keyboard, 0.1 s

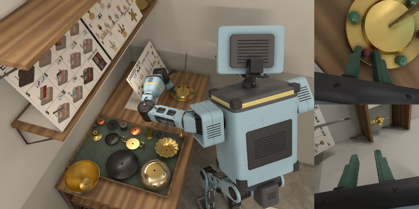R 355 933 1246, -87 -34 37, 31 -94 -13, 29. L 98 1244 1268, 44 88 17, 38 -1 -93, 20. Base. Camera 1274, -1 74 67, 100 1 0

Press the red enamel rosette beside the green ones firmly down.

L> r3 x20
